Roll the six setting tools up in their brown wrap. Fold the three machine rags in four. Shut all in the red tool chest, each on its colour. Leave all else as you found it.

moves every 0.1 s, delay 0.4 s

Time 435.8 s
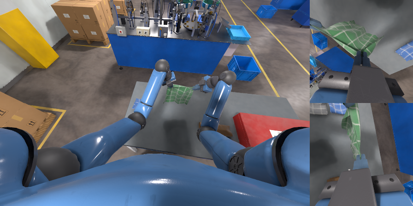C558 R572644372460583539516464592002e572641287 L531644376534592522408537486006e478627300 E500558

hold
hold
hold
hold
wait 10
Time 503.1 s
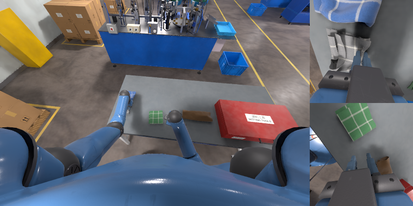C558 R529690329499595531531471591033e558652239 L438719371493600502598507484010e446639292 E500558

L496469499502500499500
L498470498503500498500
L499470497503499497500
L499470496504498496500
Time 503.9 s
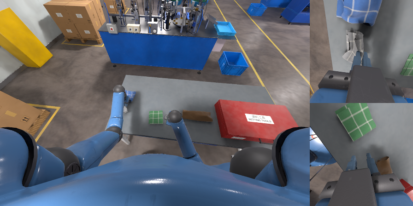C558 R529690329499595531531471591033e558652239 L435700370496600507599505485009e444642286 E500558

L507474490503499496500
L510475489504499496500
L512477487503499497500
L511480487503499497500
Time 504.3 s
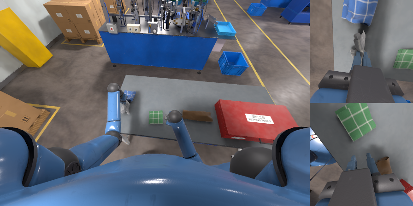C558 R529690329499595531531471591033e559652239 L435686367502599514599500487009e444645280 E500558

L509485489
L506490492501500498500
L503495496501500499500
hold
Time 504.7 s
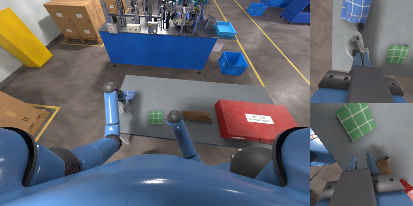C558 R529690329499595531531471591033e559652239 L439675362507598520599495489009e444647275 E500558

hold
hold
hold
hold
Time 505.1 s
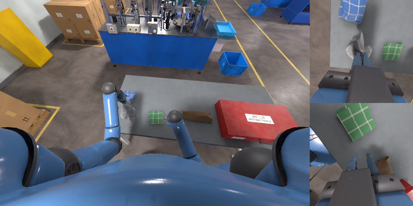C558 R529690329499595531531471591033e559652239 L442670358510597523599493489009e445648273 E500558

hold
hold
hold
hold
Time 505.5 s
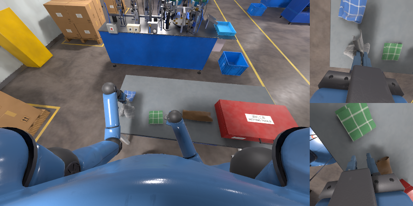C558 R529690329499595531531471591033e559652239 L442670358510597523599493489009e445648273 E500558

hold
hold
hold
hold
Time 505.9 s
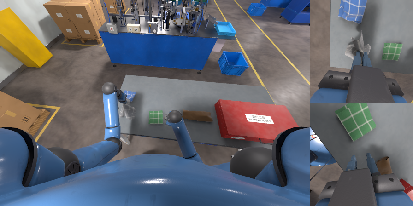C558 R529690329499595531531471591033e559652239 L442670358510597523599493489009e445648273 E500558

hold
hold
hold
hold
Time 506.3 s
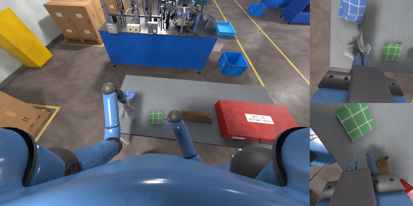C558 R529690329499595531531471591033e559652239 L442670358510597523599493489009e445648273 E500558

R502499501500504501500 L500498500500498499500
R503498502500509502500 L500496500500496498500
R504497503500513503500 L500493500499494498500
R505497504499516505500 L500492500499493498500
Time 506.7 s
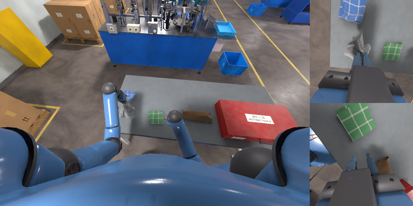C558 R529690329499595531531471591033e559652239 L442670358510597523599493489009e445648273 E500558

R505497505499517505500 L501492499500493498500
R505498505499517505504 L502493499500492498500
R504498504499517505500 L502494500500492498500
R504497504499516504500 L502493501501493497500
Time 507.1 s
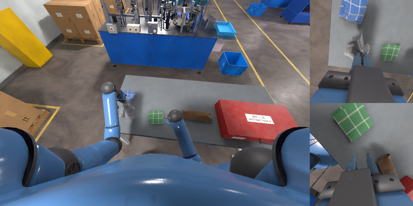C558 R530689330500595530542472586033e558652240 L442669358511597523599490494009e445647273 E500558

R503496505499516504500 L503492501501493497500
R503497505499517505500 L503492500501492498500
R503498505499517505500 L503493500501492498500
R502497505500516505500 L503494501502492497500
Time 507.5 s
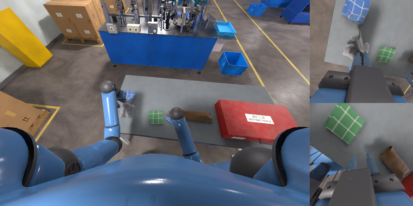C558 R533688332500596529566478572033e557652242 L442666358511596524599487506009e445647274 E500558

R502497506500516504500 L504494501501493497500
R502497506499517504503 L504494500501493497500
R502498505499517505500 L504494501501493497500
R502498505499516505500 L504495501500493497500
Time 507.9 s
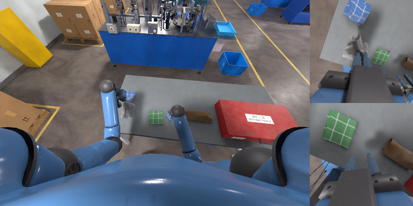C558 R534687334501596527583485553037e556652245 L444662358511596527597483518009e445647274 E500558

R502497505499516505495 L505495501500492497500
R501497505499517505496 L505495501501492497500
R501498505499517504500 L505496500500493497500
R500498506499516504500 L505497499500493497500
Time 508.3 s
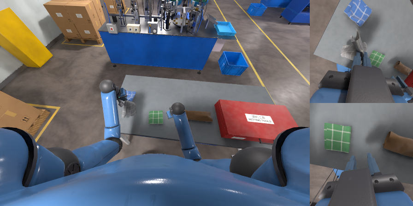C558 R535686336501597526595491530040e555652248 L445660359513594530593478528009e445647274 E500558

R500498506499516505500 L505496500500491496500
R500498505499517505500 L505496500499489495500
R500498506499516505500 L506497500499487495500
R500498507498516505500 L507497500499486494500
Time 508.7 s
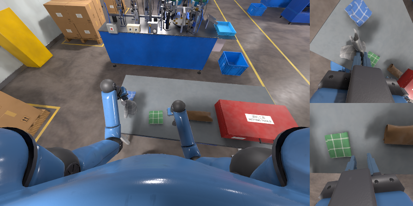C558 R535685339500597524600499504035e554652251 L447658359513594532588474539009e446647274 E500558

R500498506498517506500 L508497500499486494500
R499498506498516506500 L509497500499486494500
R498498506498516505500 L511497500498485494500
R498498507498516505500 L511497501498485493500
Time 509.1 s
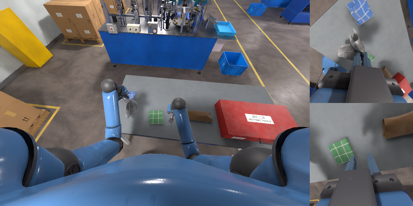C558 R535684341499597523598506479036e554652255 L450656359514593534579469553009e446647274 E500558

R497498507498516505500 L512497501498486493500
R497499507498516505500 L513497501498486494500
R497499507498516505500 L513498500497486494500
R497498507499517506500 L514498499497486494500
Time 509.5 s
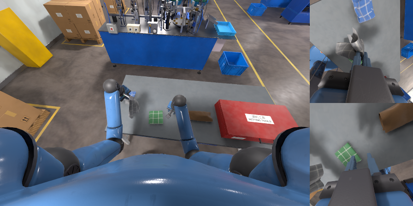C558 R534683344496598520588513454036e553651259 L454655359515592535561464570009e447647274 E500558

R497499507499516506500 L515498499497486494500
R497499508498516505500 L514497500497487494500
R496498507498515505500 L513498500497488494500
R496499506498513504500 L512499500498489495500
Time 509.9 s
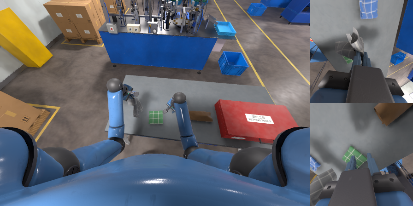C558 R533683348493598518572517433036e552650263 L459654359517592535540461583009e449647274 E500558

R497499505499510503500 L510499500498491496500
R497499503500507502500 L506499500498494497500
R498499501500504501500 L503500499499497499500
L501500499500499500500
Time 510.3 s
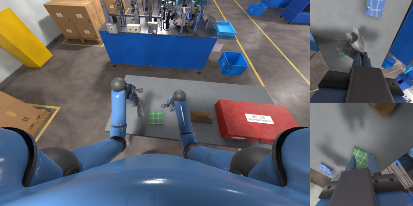C558 R531682351489598518552521417036e552650266 L466654359518592534518463591009e450647275 E500558

hold
R500500500
L500500500
hold
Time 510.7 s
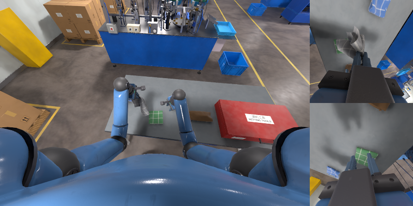C558 R530682353488598518541521411036e552649268 L469653359518592534508464593009e452646276 E500558

hold
hold
hold
hold
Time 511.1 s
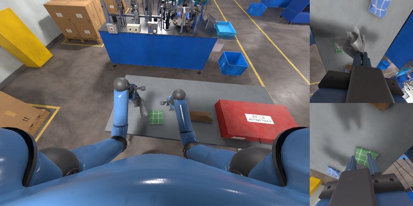C558 R530682353488598518541521411036e552649268 L469653359518592534507464593009e452647276 E500558

hold
hold
hold
hold
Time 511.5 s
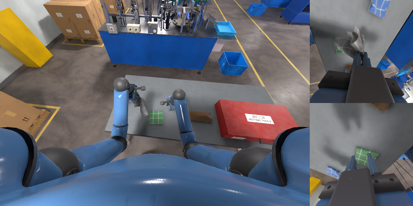C558 R530682353488598518541521411036e552649268 L469654359518592534507464593009e452647276 E500558

hold
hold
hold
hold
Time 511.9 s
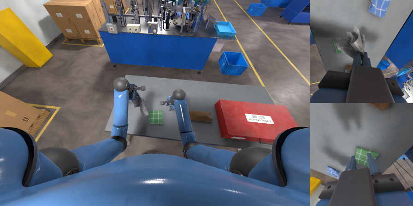C558 R530682353488598518541521411036e552649268 L469654359518592534507464593009e452647276 E500558

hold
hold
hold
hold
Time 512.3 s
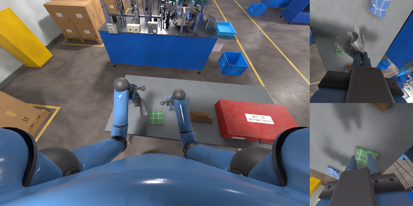C558 R530682353488598518541521411036e552649268 L469654359518592534507464593009e452647276 E500558

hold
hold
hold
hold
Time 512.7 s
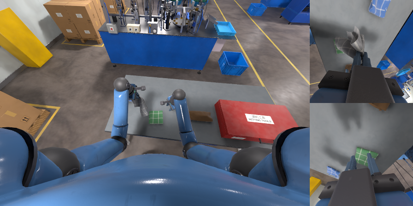C558 R530682353488598518541521411036e552649268 L469654359518592534507464593009e452647276 E500558

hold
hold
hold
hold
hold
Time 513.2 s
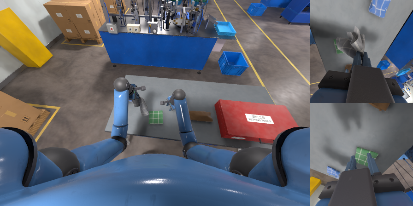C558 R530682353488598518541521411036e552649268 L469654359518592534507464593009e452647276 E500558

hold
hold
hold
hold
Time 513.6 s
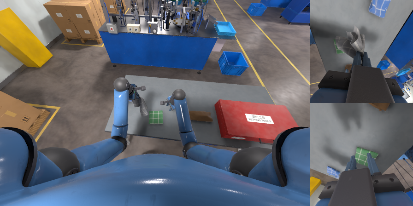C558 R530682353488598518541521411036e552649268 L469654359518592534507464593009e452647276 E500558

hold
L499500500
L496502503499500500500
L492505507498500499500
L488508511498501499500
L485510513497501500500
L484511512497501500500
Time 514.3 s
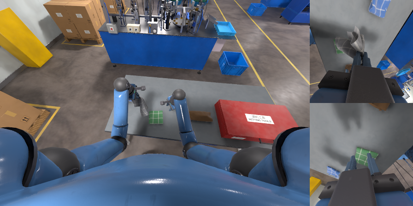C558 R530682353488598518541521411036e552649268 L469654359518592534507464593009e451647276 E500558

L484511509497500499500
L484511505497500499500
L484512503497501499500
L484514502497501498500
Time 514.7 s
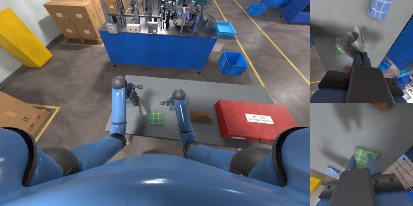C558 R530682353488598518541521411036e552649268 L464657364519593530508468594009e450645279 E500558

L484515501498501497500
L484515501498501497500
L484515500498500498500
L484516500498500498500
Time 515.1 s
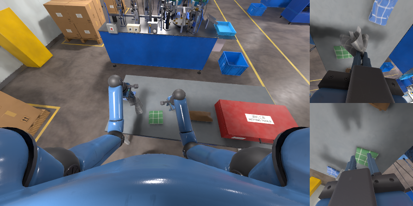C558 R530682353488598518541521411036e552649268 L456663367521594525509472596009e447644281 E500558

L485517499498501497500
L485516499498501497500
L485515499497501497500
L485515498497501497500
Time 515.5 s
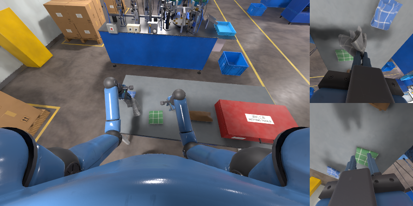C558 R530682353488598518541521411036e552649268 L449670367525594522508475597009e444644281 E500558

L485515498498501497500
L486516499498500497500
L486516499498500496500
L486516498498501496500
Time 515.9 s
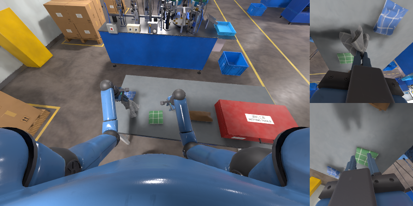C558 R530682353488598518541521411036e552649268 L442677367530594518509479597009e441644281 E500558

L486516497498501497500
L485516497497501497500
L485517497497500496500
L485516497498500496500
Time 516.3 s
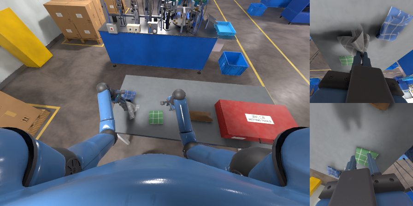C558 R530682353488598518541521411036e552649268 L436684366536592514508482598009e437643282 E500558

L485515497498501496500
L485515498497501496500
L484515498497500496500
L485513498498500497500
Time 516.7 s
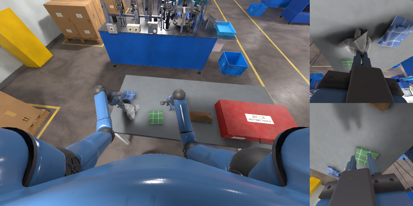C558 R530682353488598518541521411036e552649268 L430692365541591510509485599009e433641284 E500558

L487511498498500497500
L490508498498500498500
L493505499499501499500
L497503499
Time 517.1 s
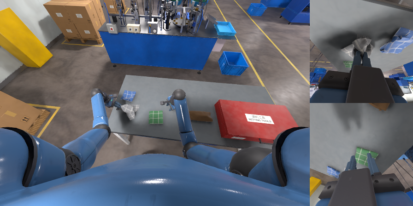C558 R530682353488598518541521411036e552649268 L423699364547588506509489599009e428638288 E500558

L499500499500500500500
hold
hold
hold
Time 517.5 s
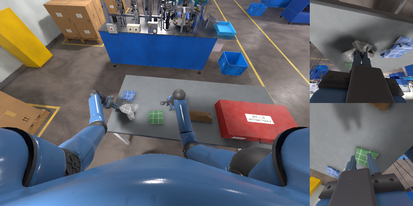C558 R530682353488598518541521411036e552649268 L418703363551586503509491599009e424635292 E500558

hold
L501500498 B501502500
L502500497 B503503499
L502500496 B504504498
L503500495500499500500 B505505498
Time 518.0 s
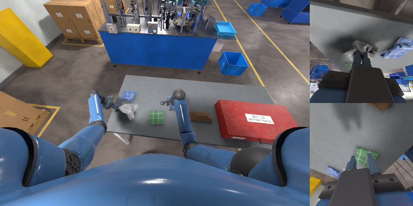C558 R530682353488598518541521411036e552649268 L418703363551586503509491599009e424635292 E500558

L504500493 B506506498
L504500492 B506506498
L505500491 B507507498
L506500490 B508508497
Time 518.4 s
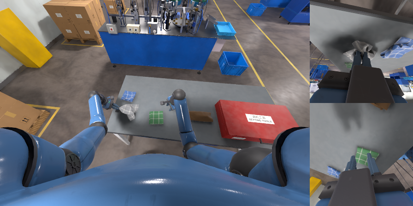C558 R530682353488598518541521411036e552649268 L419703361550586503509491599009e425636290 E500558

L506500489500499500500 B509509497
L506500489 B509510497
L507500488500499499500 B510511496
L508500488 B510511496
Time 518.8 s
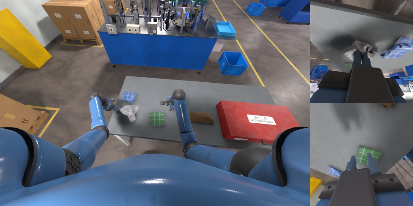C558 R530682353488598518541521411036e552649267 L421703358550586504508491599009e427639286 E500558

L507500488 B510511496
L508500487500499500500 B511511496
L509500486 B511512496
L509500487 B511512496
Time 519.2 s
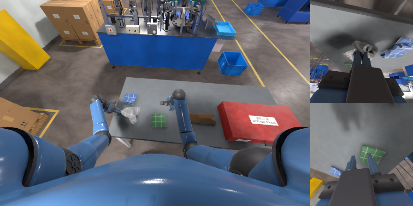C558 R530682353488598518541521411036e552649267 L424703353551586505506491599009e431643279 E500558

L508500487500499500500 B511511496
L508500486 B512511496
L508500487 B511512496
L508499488500499500500 B510511496
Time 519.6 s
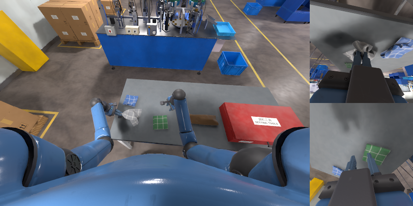C558 R530682353488598518541521411036e552649267 L427703347550586505505491599009e434646273 E500558

L508499488 B510510497
L507500488 B510510497
L507500489 B509510496
L507500490 B508509497
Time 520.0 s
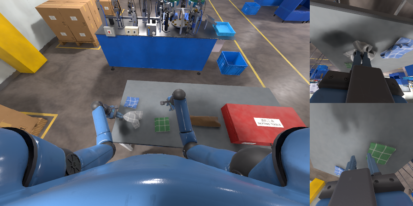C558 R530682353488598518541521411036e552649267 L431704341550586506504491599009e437649266 E500558

L506499491500499500500 B508508498
L505500491 B507507497
L504500493 B506506497
L504500494 B505505498
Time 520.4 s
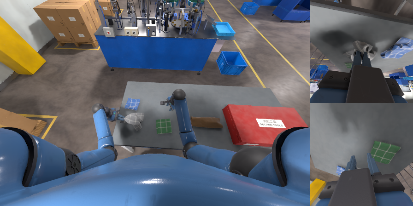C558 R530682353488598518541521411036e552649267 L434703336550586506503491600009e440650261 E500558

L504499495 B504505499
L503499496 B503504499
hold
L500500499 B501501500
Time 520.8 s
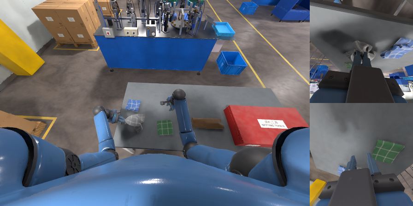C558 R530682353488598518541521411036e552649267 L437704333550586507502491600009e442651257 E500558

L501500499500499500500
hold
hold
hold
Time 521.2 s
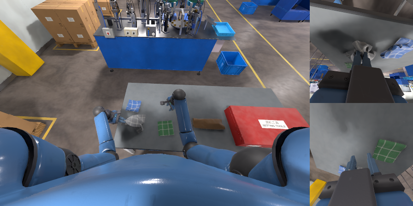C558 R530682353488598518541521411036e552649268 L438703331550586507502491600009e443651255 E500558

R497500500500495499500
R494501499501490498500
R492501499501486498500
R491502499501483498503
R490502500501482497500
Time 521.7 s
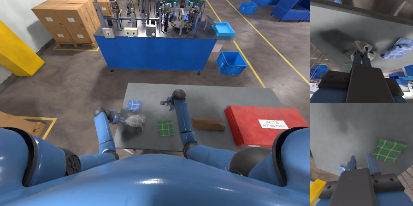C558 R530682353488598518541521411036e552649268 L438704331550586507501491600009e443651255 E500558

R489503500501482497500
R489503500501482497496
R489503501501482497495
R489503501501483498500
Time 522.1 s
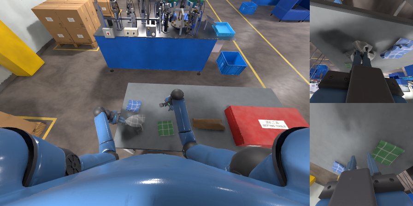C558 R527683352488598517559521422036e551649268 L438704331550586507502491600009e443651255 E500558

R489503500501483498505
R488504500501482497500
R488503500501482497500
R488503500501482497500
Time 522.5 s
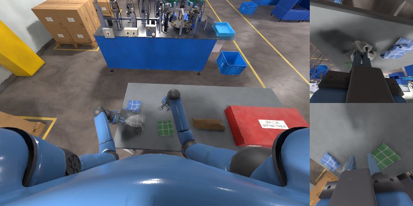C558 R522684352488598515580518442039e549649270 L438704331550586507502491600009e443651255 E500558

R488504500501482497500
R487504499501482498503
R488504499501482498500
R488504499501482497496
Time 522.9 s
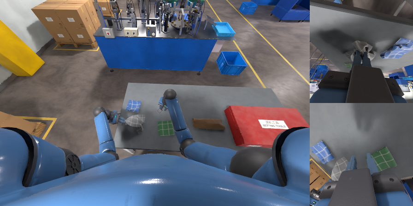C558 R517686353488598513593515466034e547648272 L438704331550586507502491600009e443651255 E500558

R487504499501482497495
R486504500501482498500
R486505501501482498500
R486505500500482498500
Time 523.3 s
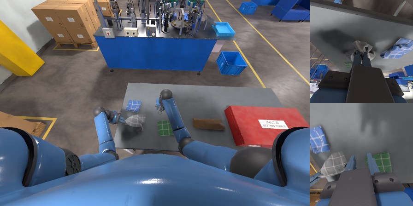C558 R511688352489599511599512494037e546647273 L438704331550586507502491600009e443651255 E500558

R486505499499482498500
R485505499500483498500
R484505498500482498500
R484505497499482498500
